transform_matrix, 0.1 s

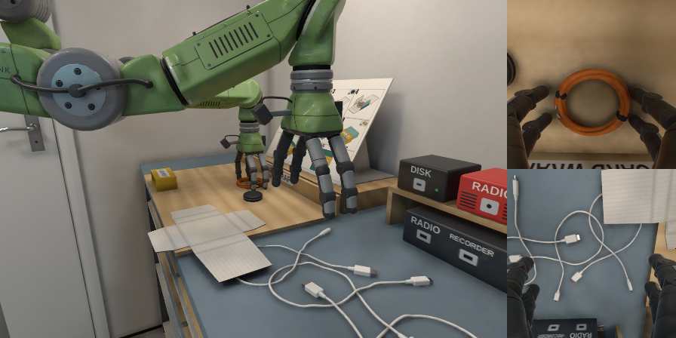R 514 -320 147, 0 0 -100, 0 100 0, 126, tips 18 -74 147, 18 74 147, -18 74 147, -18 -74 147. L 604 123 26, 0 0 -100, -1 100 0, 92, tips 18 51 147, 18 -56 147, -18 -56 147, -18 55 147. Base. Camera 256 -700 308, 38 88 -27, 91 -40 -3
right matrix: -1.000 0.000 -0.001 0.514 0.000 1.000 -0.003 -0.320 0.001 -0.003 -1.000 0.147; gripper: 0.126; thumb: 0.018 -0.074 0.147; index: 0.018 0.074 0.147; middle: -0.018 0.074 0.147; ring: -0.018 -0.074 0.147
left matrix: -1.000 -0.006 0.001 0.604 -0.006 1.000 -0.001 0.123 -0.001 -0.001 -1.000 0.026; gripper: 0.092; thumb: 0.018 0.051 0.147; index: 0.018 -0.056 0.147; middle: -0.018 -0.056 0.147; ring: -0.018 0.055 0.147
base: 0.000 0.000 0.000

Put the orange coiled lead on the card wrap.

left matrix: -1.000 -0.006 0.000 0.604 -0.006 1.000 -0.001 0.123 0.000 -0.001 -1.000 0.026; gripper: 0.090; thumb: 0.018 0.054 0.147; index: 0.018 -0.053 0.147; middle: -0.018 -0.051 0.147; ring: -0.018 0.050 0.147
